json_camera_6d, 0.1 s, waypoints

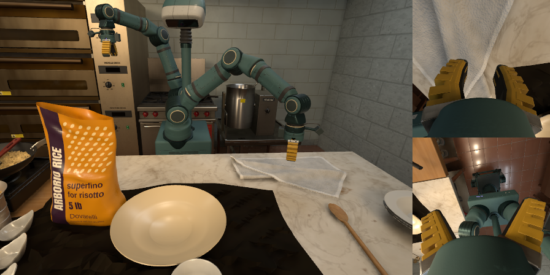R -483 -410 1150, -2 93 36, -8 -36 93, 87. L 328 66 878, 2 94 34, -36 32 -87, 42. Camera 490, 2 -93 -36
{"right": {"position": [-0.483, -0.410, 1.150], "rotation": [-0.997, 0.014, -0.079, -0.078, -0.361, 0.929], "gripper": 0.087}, "left": {"position": [0.328, 0.066, 0.878], "rotation": [0.933, 0.108, -0.344, -0.360, 0.324, -0.875], "gripper": 0.042}}

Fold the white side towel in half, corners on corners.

{"right": {"position": [-0.483, -0.410, 1.150], "rotation": [-0.997, 0.013, -0.079, -0.078, -0.362, 0.929], "gripper": 0.087}, "left": {"position": [0.373, 0.085, 0.852], "rotation": [0.883, 0.080, -0.463, -0.464, 0.299, -0.834], "gripper": 0.041}}
